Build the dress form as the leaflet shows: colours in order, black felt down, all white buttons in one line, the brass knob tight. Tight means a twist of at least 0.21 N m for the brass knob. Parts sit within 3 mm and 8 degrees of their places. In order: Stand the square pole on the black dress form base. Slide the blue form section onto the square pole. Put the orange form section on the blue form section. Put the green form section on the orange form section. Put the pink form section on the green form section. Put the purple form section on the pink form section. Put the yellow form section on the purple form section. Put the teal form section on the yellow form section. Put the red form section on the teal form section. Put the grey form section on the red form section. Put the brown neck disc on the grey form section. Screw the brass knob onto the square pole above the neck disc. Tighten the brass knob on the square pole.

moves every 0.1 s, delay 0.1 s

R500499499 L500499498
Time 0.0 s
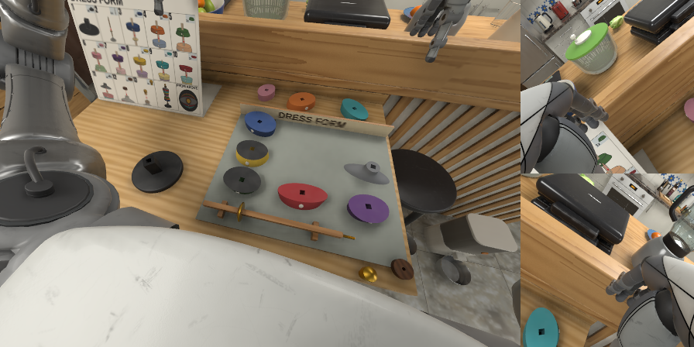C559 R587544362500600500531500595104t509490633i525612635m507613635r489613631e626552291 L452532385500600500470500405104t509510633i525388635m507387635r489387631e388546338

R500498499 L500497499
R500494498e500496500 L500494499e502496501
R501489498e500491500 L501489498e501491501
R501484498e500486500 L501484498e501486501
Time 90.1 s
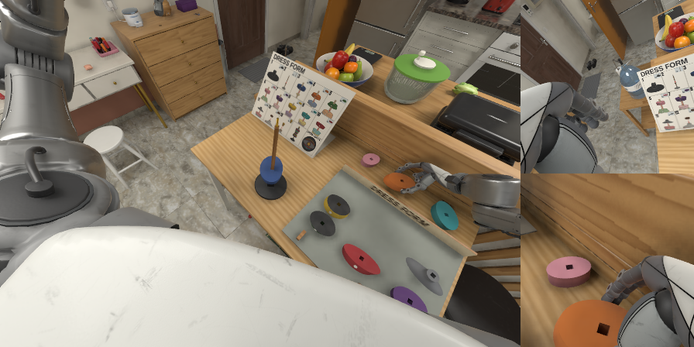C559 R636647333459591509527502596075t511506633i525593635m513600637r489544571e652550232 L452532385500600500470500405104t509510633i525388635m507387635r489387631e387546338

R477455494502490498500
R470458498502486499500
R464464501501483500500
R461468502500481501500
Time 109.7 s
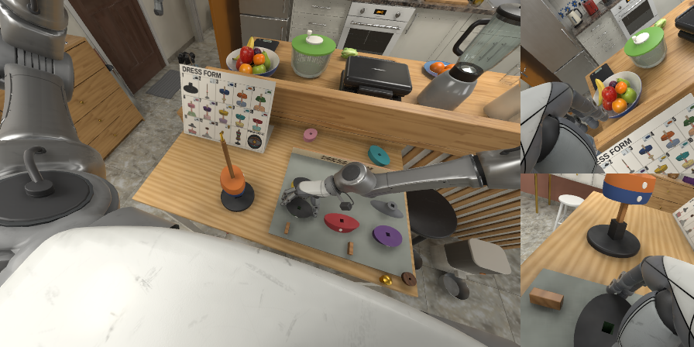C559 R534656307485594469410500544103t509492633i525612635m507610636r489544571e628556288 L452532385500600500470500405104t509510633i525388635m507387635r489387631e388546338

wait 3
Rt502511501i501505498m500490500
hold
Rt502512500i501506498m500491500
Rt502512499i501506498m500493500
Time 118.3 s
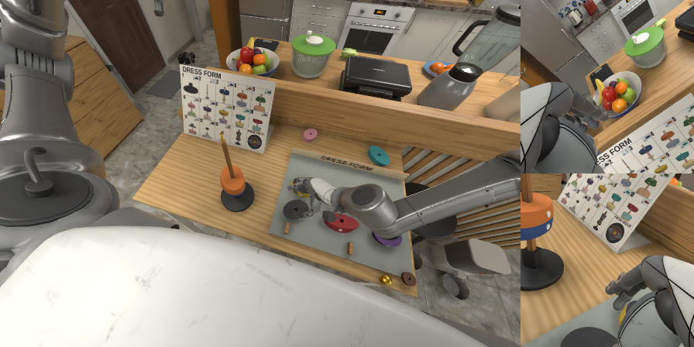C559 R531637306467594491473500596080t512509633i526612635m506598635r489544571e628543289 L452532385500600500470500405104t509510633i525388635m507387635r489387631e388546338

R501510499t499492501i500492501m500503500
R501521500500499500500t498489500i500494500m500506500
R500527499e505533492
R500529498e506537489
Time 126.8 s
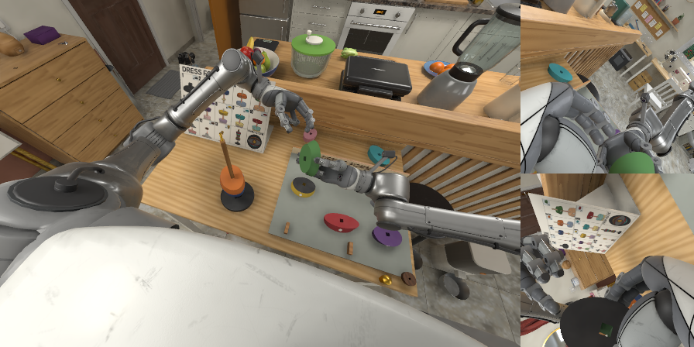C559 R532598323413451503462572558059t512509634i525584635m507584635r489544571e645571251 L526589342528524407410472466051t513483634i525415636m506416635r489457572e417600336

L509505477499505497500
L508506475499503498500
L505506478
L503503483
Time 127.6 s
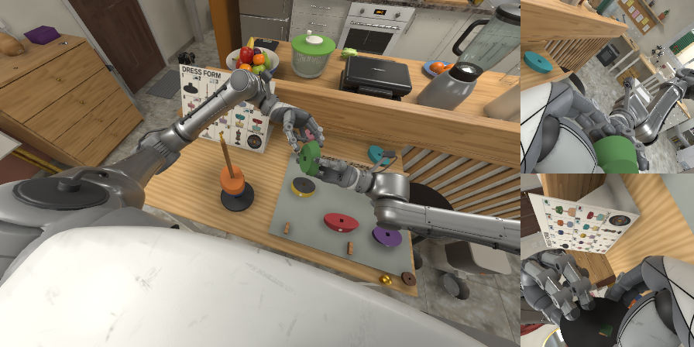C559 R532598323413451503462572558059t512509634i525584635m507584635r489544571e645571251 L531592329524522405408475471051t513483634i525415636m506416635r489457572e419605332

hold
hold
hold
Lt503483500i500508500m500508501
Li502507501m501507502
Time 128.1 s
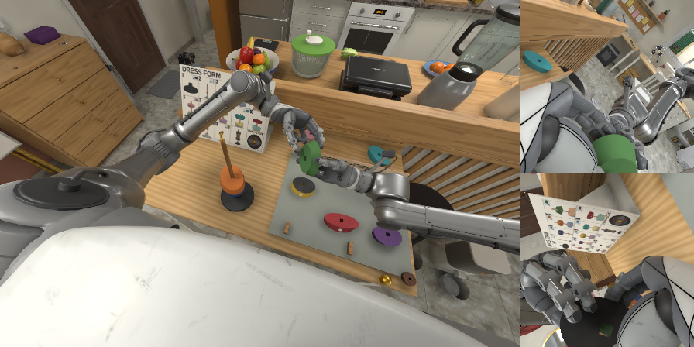C559 R532598323413451503462572558059t512509634i525584635m507584635r489544571e645571251 L531592329524522405408475471046t514479635i525417636m506417636r489457572e419605332

Lt503482500i501507501m501507502
Li500506501m500509500
Li499508500m499510499
Lt501495499i499509499m499510498
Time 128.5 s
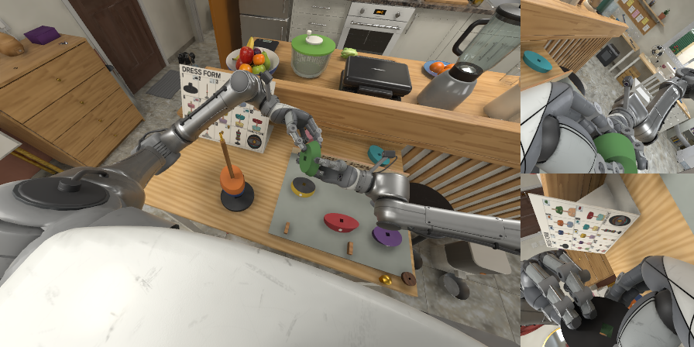C559 R532598323413451503462572558059t512509634i525584635m507584635r489544571e645571251 L531592329524522405408475471021t516464635i526426637m507427637r489457572e419605332

Lt502491497i499510498m499511497
Lt502490497i499511498m500511497
Lt502488497i498511498
Lt503485496
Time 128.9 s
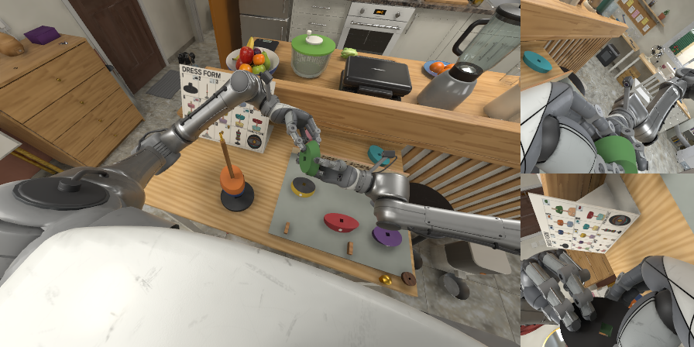C559 R532598323413451503461572558059t512509634i525584635m507584635r489544571e645571251 L531592329524522405408475471019t516466635i526431637m507431637r489457572e419605332

Lt503482495
Lt504480495
Rt499491500i500508500m500508500
Rt498489501i499511501m500514502
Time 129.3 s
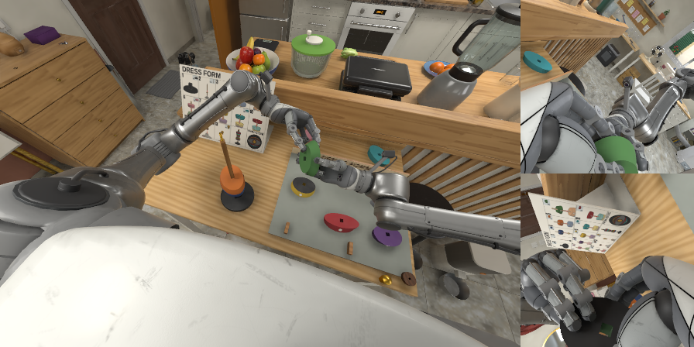C559 R532598323413451503461572558061t512508634i525585635m507585635r489544571e645571251 L531592329524522405408475471019t516465636i526431637m507430637r489457572e419605332

Rt499492501i498514499m500514501
Rt498490500i499509500m500514501
Rt499490498i500505500m500513499
Rt499493499i501501501m500511499
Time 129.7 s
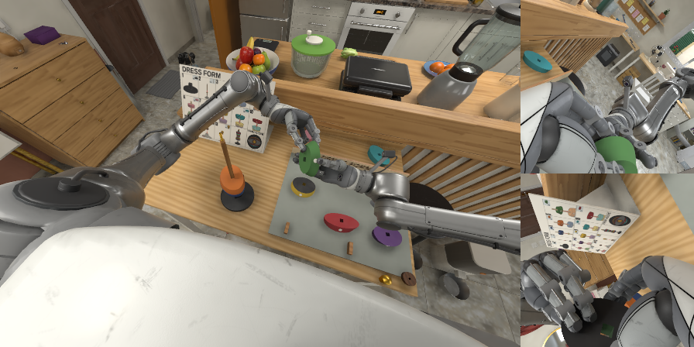C559 R532598323413451503462572558092t509493634i523599636m507604636r489544571e645571251 L531592329524522405408475471019t516465636i525430637m507430637r489457572e419605332

Rt500498500i501501501m500506499
Ri501502500
Ri500504500
Rt500501500i500504500
Ri500503500
Ri500504500
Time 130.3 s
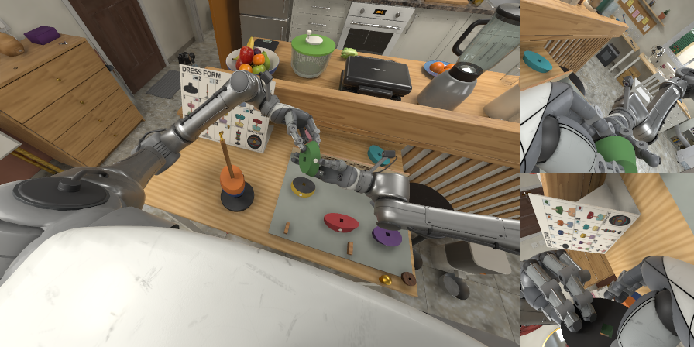C559 R532598323413451503462572558099t509493634i524606636m507610635r489544571e645571251 L531592329524522405408475471019t516465636i525430637m507430637r489457572e419605332

Ri500504499
R500500499i501504499
R506501501
R513502502
R520505504i500501500
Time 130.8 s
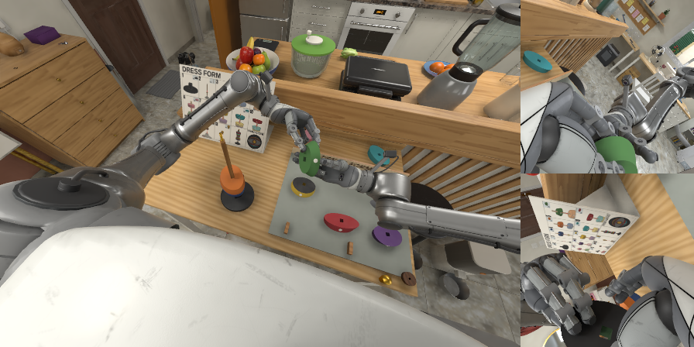C559 R535598324413451503462572558101t509493634i525609635m507610635r489544571e646568251 L531592329524522405408475471019t516465636i525430637m507430637r489457572e419605332

R526507506
R525506504
R520505503e501488504
R513503502e500488507
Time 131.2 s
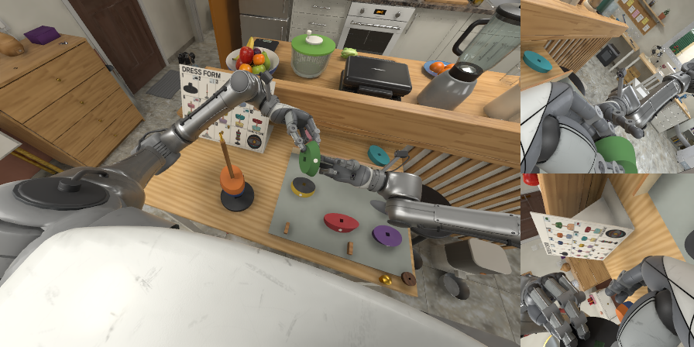C559 R545601326413451503462572558102t509493634i525610635m507610635r489544571e647562252 L531592329524522405408474471019t516465636i525430637m507430637r489457572e419605332

R508502501e499492507
R504501500e499496505
R502500500
hold
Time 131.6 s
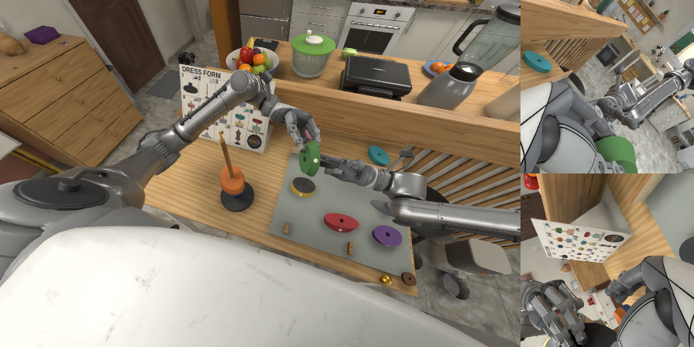C559 R548602326413451503462572558102t509493634i525610635m507610635r489544571e647559253 L531592329524522405408475471019t516465636i525430637m507430637r489457572e419605332

hold
hold
L491492500498498503500
L483483502496496506500
L475474505493494508500
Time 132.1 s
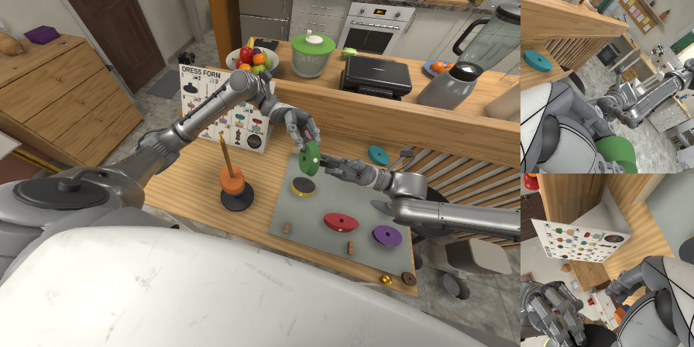C559 R548602327413451503461572558102t509493634i525610635m507610635r489544571e647559253 L528590329525521406409471469019t516465636i525430637m507430637r489457572e415603333

L470468506492492511500
R499499499 L467465506491491512500
L467464505491491512500
L467464505491491512500
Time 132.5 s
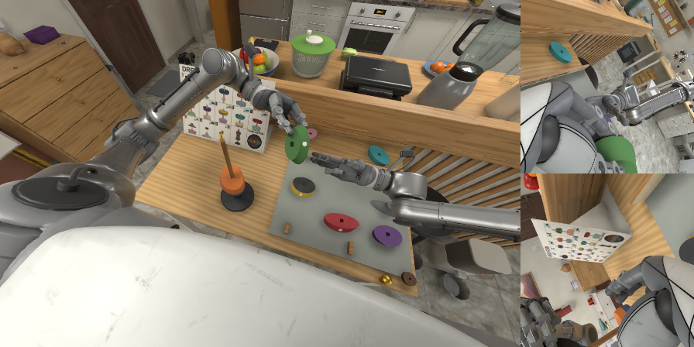C559 R548602326413451503462572558102t509493634i525610635m507610635r489544571e647559253 L516576332534515407420453463019t516465636i525430637m507430637r489457572e401590334

L468465505491491512500
L469465506491492512500
L469464507491492512500
L469466506490491512500
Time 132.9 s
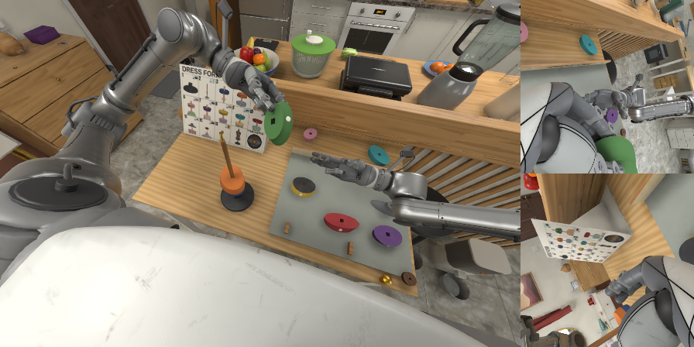C559 R548602327413451503462572558102t509493634i525610635m507610635r489544571e647559253 L503561335545510411436434460019t516465636i525430637m507430637r489457572e388574333

L469469506490491512500
L469478506491492512500
L468488506491492512500
L468500506490492511500
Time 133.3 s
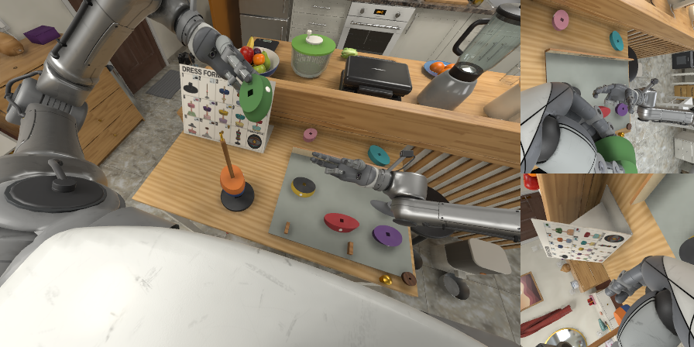C559 R548602327413451503462572558102t509493634i525610635m507610635r489544571e647559253 L490550338556508417455419462019t516465636i525430637m507430637r489457572e377560328

L468508506489491511500e479488480
L467513505489491511500
L467514505490492511500
L467515505490492512500
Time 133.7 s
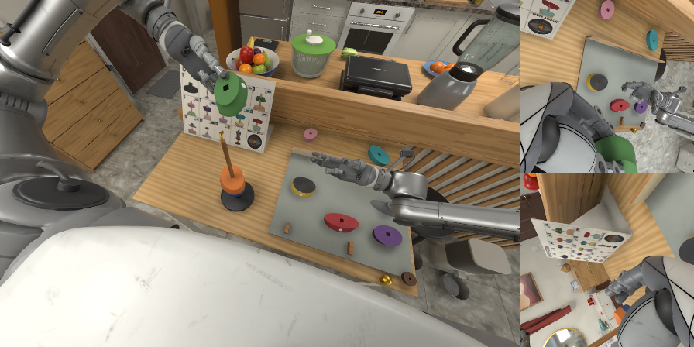C559 R548602327413451503462572558102t509493634i525610635m507610635r489544571e647559253 L476554341566505425474408471019t516465636i525430637m507430637r489457572e367553318

L468515506490492512500
L468515506490492512500
L469515506490492511500
L471515502490492511500
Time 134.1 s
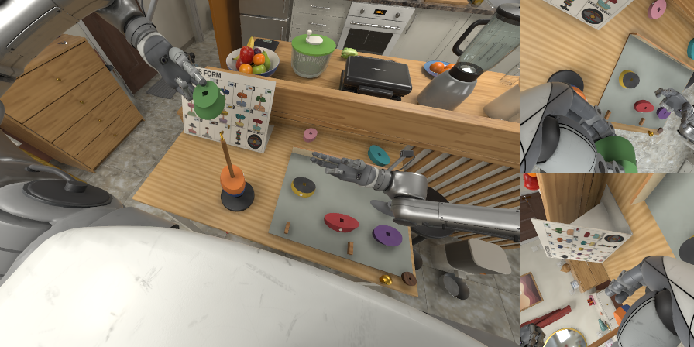C559 R548602327413451503462572558102t509493634i525610635m507610635r489544571e647559253 L463560344574506433494401484019t516465636i525430637m507430637r489457572e361545309

L479514497491492511500
L502511484493494508500
L525508473496497505500
L531504472
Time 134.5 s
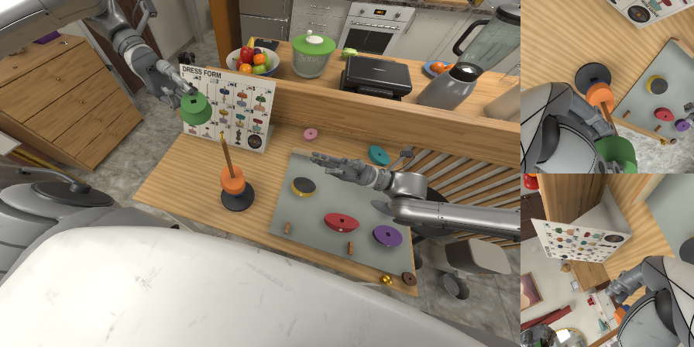C559 R549602327413451503462572558102t509493634i525610635m507610635r489544571e648559253 L459566341580508440508400497019t516465636i525430637m507430637r489457572e360540305

L526502477
L518501483
L513500488
L508499492
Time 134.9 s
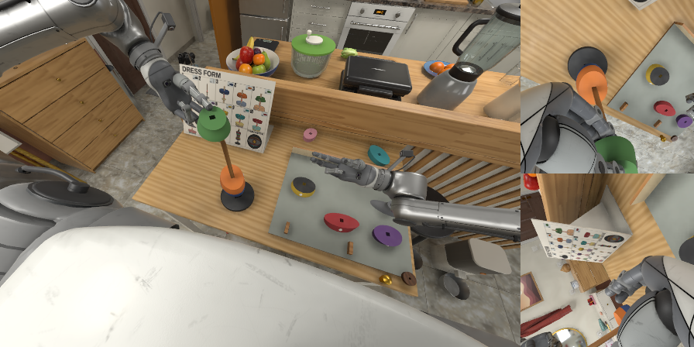C559 R548602327413451503462572558102t509493634i525610635m507610635r489544571e647559254 L469567333580509441509400497019t516465636i525430637m507430637r489457572e360541307

L505499495
L502499497
hold
hold
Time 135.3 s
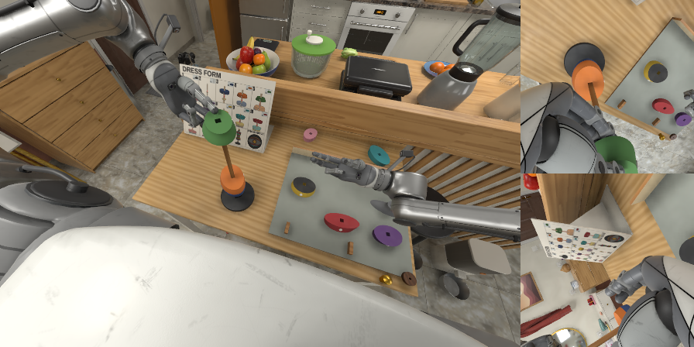C559 R548602327413451503462572558102t509493634i525610635m507610635r489544571e647559253 L471567331580509440509400497019t516465636i525430637m507430637r489457572e361541307

L500501499500500499500
L500503499500500498500
L500505499
L500506499
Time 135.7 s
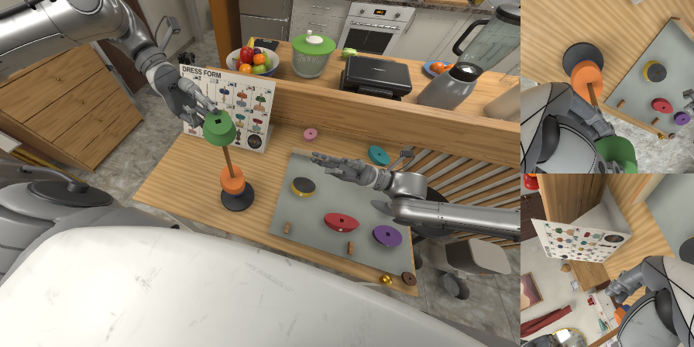C559 R548602327413451503462572558102t509493634i525610635m507610635r489544571e647559253 L471568331580508440507400497019t516465636i525430637m507430637r489457572e360542307

L500506499
L501507498
L501509498
L500509498
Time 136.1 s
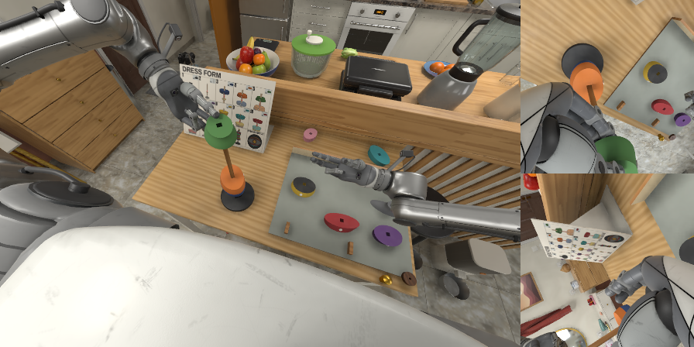C559 R548602327413451503462572558102t509493634i525610635m507610635r489544571e647559253 L471572331580508440507400497019t516465636i525430637m507430637r489457572e360544307

L499508499
L499507498
L500505498
hold
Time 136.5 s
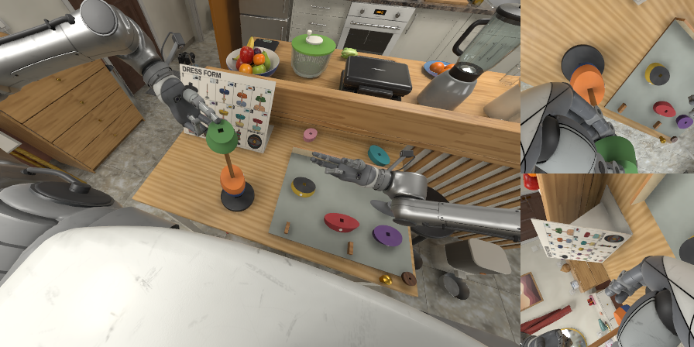C559 R548602327413451503462572558102t509493634i525610635m507610635r489544571e647559253 L471576331580507440507400497019t516465636i525430637m507430637r489457572e360545307

L500500499
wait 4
L501499498
hold
hold
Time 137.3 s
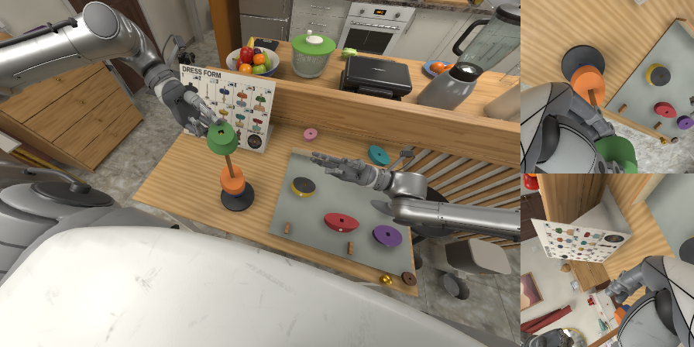C559 R548602327413451503462572558102t509493634i525610635m507610635r489544571e647559254 L471576331580508440507400497019t516465636i525430637m507430637r489457572e360545307

hold
L499500499501499499500
L498500499
L498500499
L499501499
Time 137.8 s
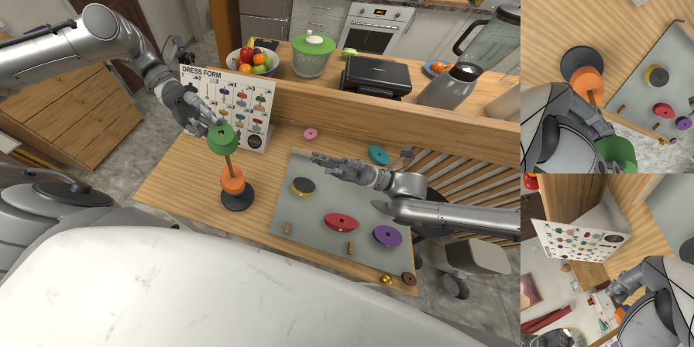C559 R548602327413451503462572558102t509493634i525610635m507610635r489544571e647559254 L471576331581508441507400496019t516465636i525430637m507430637r489457572e360545306

L500501499500499500500
L500501498500498500500
L500501498500501500500
L501501499500504500500
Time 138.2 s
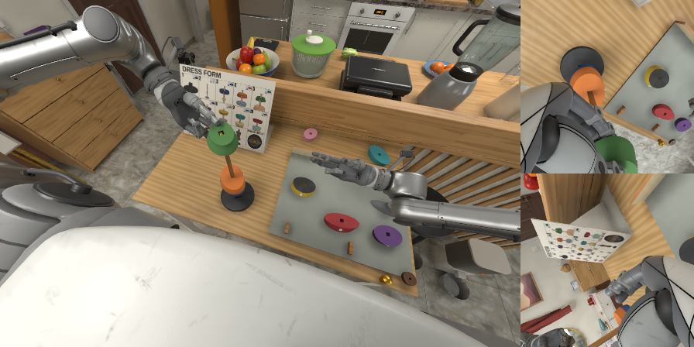C559 R548602327413451503462572558102t509493634i525610635m507610635r489544571e647559253 L471577331581507442507400496019t516465636i525430637m507430637r489457572e360545306

L500501499500500500500
L499501498500496500500
L499501497500499500500
L501501498500503500500
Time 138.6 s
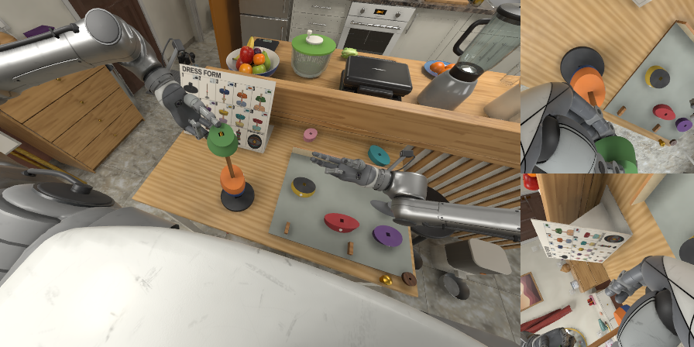C559 R548602327413451503462572558102t509493634i525610635m507610635r489544571e647559253 L471578331581507442507400496019t516465636i525430637m507430637r489457572e359545305

L501501500500502500500
L500502500500499500500
L499502498
L499502497
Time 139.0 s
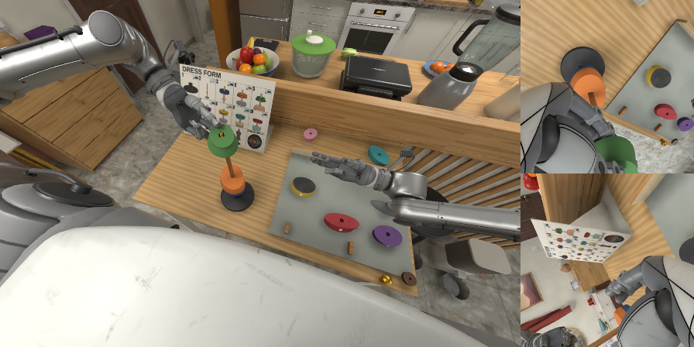C559 R548602327413451503462572558102t509493634i525610635m507610635r489544571e647559253 L471579331581507441506400497019t516465636i525430637m507430637r489457572e360546306

L500501498
hold
hold
hold
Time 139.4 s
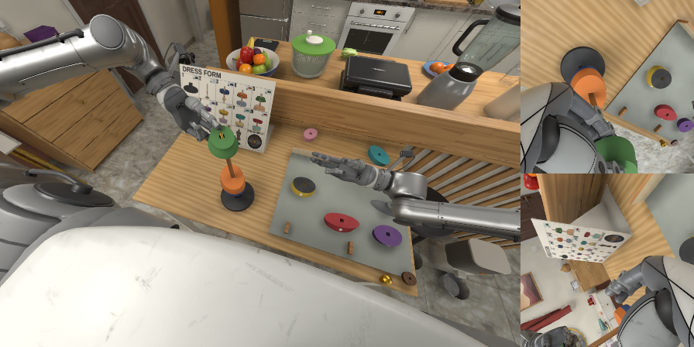C559 R548602327413451503462572558102t509493634i525610635m507610635r489544571e647559254 L471580331581507441506400497019t516465636i525430637m507430637r489457572e360546306

L500503498
L499508498
L500515499
L501520499
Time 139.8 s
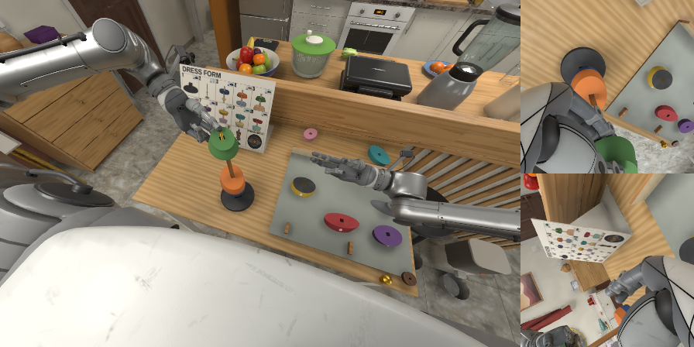C559 R548602327413451503462572558102t509493634i525610635m507610635r489544571e647559254 L471582331581507441507400496019t516465636i525430637m507430637r489457572e360548306

L501528499
L500535499
L500539498
L499537498
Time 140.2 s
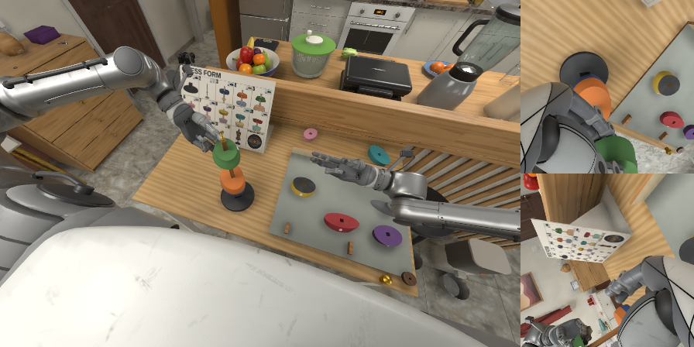C559 R548602327413451503462572558102t509493634i525610635m507610635r489544571e647559253 L471596331580507441506400497019t516465636i525430637m507430637r489457572e360557306

L499533498
L500527498
L501521498e503518499
L501515498
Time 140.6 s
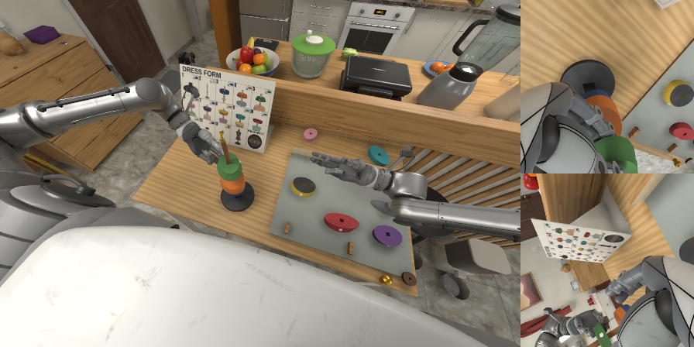C559 R548602327413451503462572558102t509493634i525610635m507610635r489544571e647559253 L471610331581507441506400497019t516465636i525430637m507430637r489457572e361565306

L501509499
L500504499
Lt501495498
Lt502491496
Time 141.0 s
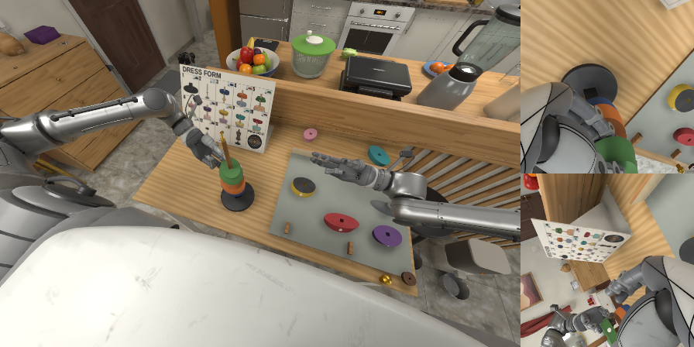C559 R548602327413451503462572558102t509493634i525610635m507610635r489544571e647559254 L471614331581507441506400496019t516466636i525431637m507431637r489457572e362567306

Lt502488495
Lt503483494
Lt505476492
Lt500504498i500501500m500501500
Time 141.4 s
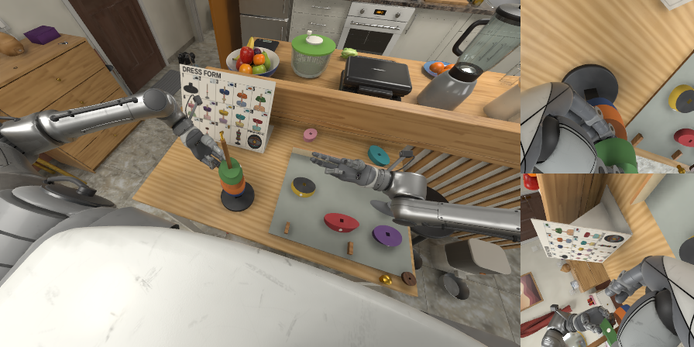C559 R548602327413451503462572558102t509493634i525610635m507610635r489544571e647559254 L471614331581508441507400496019t515468635i525433637m507433637r489457572e362567305

Lt498513498i500501500
L501500498t498516499m500501500
Lt497516499
Lt499506501
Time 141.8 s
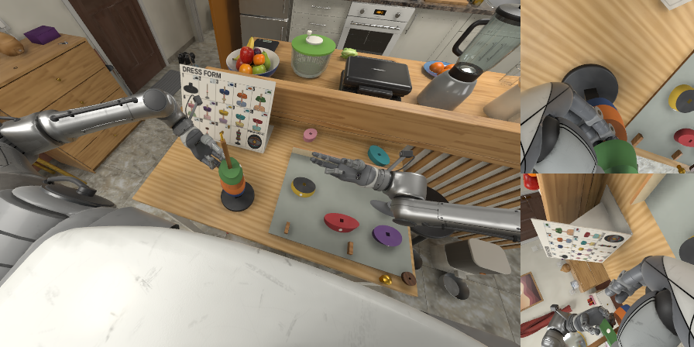C559 R548602327413451503462572558102t509493634i525610635m507610635r489544571e647559254 L471614331581507441507400496031t514481633i525434637m507434637r489457572e362567305

Lt500499501
Lt501495501
hold
hold
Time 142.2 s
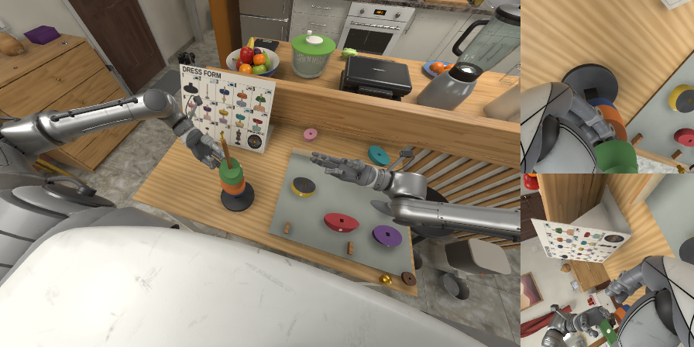C559 R548602327413451503462572558102t509493634i525610635m507610635r489544571e647559254 L471614331581507441507400496032t513482634i525434637m507434637r489457572e362567305

hold
L498500500
L497502502
L495503502
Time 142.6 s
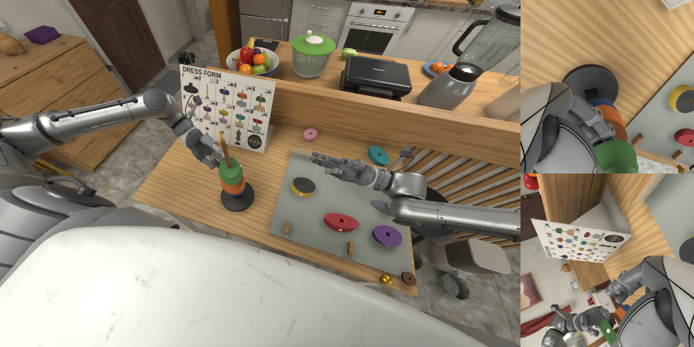C559 R548602327413451503462572558102t509493634i525610635m507610635r489544571e647559254 L470614332581507441506400496031t513481634i525434637m507434637r489457572e362568305

L495503502m500499500
L494503503
L494503503
L494503503
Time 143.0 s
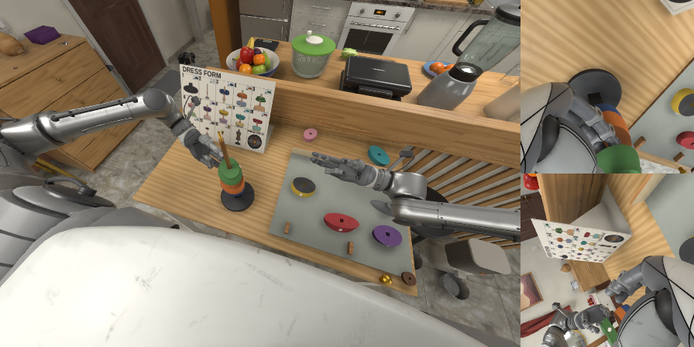C559 R548602327413451503462572558102t509493634i525610635m507610635r489544571e647559254 L468616333581507441506400497030t513481634i525434637m507436636r489457572e361568305

L495503503
L495501503
L495500502
L494499503
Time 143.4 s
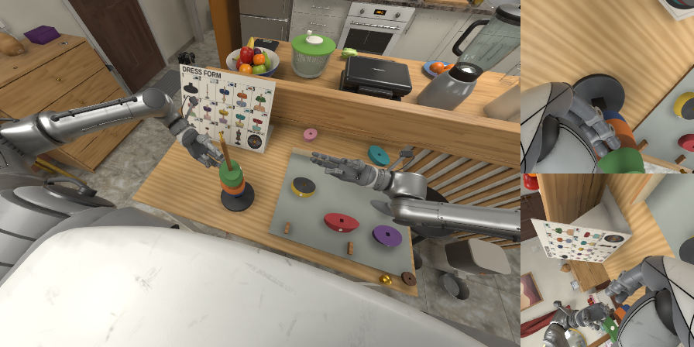C559 R548602327413451503462572558102t509493634i525610635m507610635r489544571e647559254 L465617335581507441506400497031t513481634i525434637m507433637r489457572e361567304

L493499504
L490499506
L489500507t500498500
L493500505t501497500
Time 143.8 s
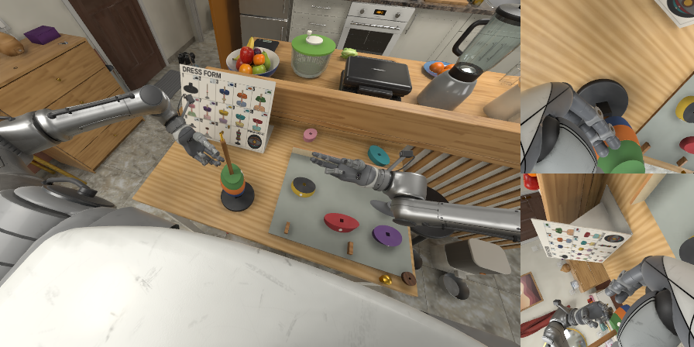C559 R548602327413451503462572558102t509493634i525610635m507610635r489544571e647559254 L461617338581507441506400496031t513481634i525434637m507433637r489457572e360566304

Lt501496500
L500499499
hold
L499497499
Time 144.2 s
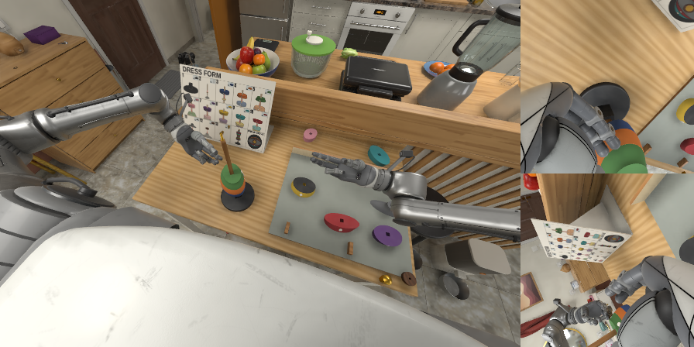C559 R548602327413451503462572558102t509493634i525610635m507610635r489544571e647559254 L461617339581507441506400497027t514477634i525434637m507433637r489457572e360566304

L493491504
L484483510
L472478516
L462478520
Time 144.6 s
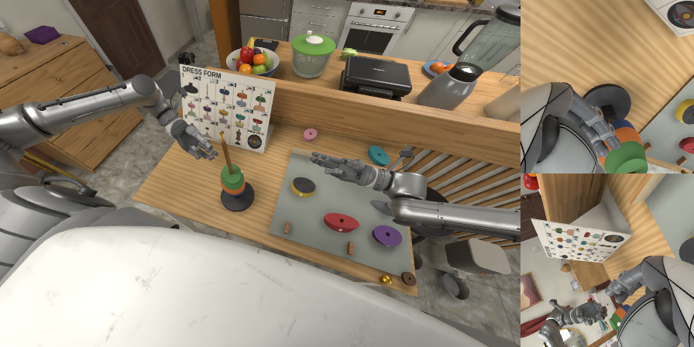C559 R548602327413451503462572558102t509493634i525610635m507610635r489544571e647559254 L454611343581508442507400496027t514477634i525434637m507433637r489457572e359561303

L455484521
L451493519
L450499519
L451501518
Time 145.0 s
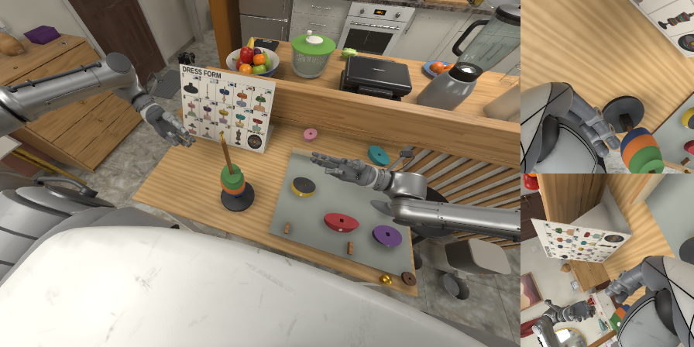C559 R548602327413451503462572558102t509493634i525610635m507610635r489544571e647559254 L433607352581507442507400496027t514477634i525434637m507433637r489457572e358555301

L458501514
L467500509
L477499506
L484499504
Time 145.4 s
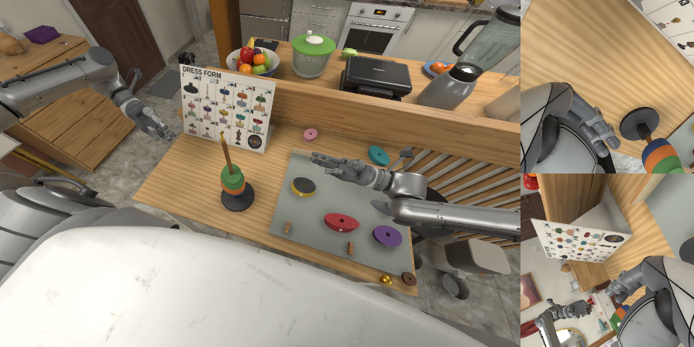C559 R549602327413451503462572558102t509493634i525610635m507610635r489544571e648559253 L418607358581507442506400497027t514477634i525434637m507433637r489457572e358555301

L491499503
L496499501
hold
L500499499
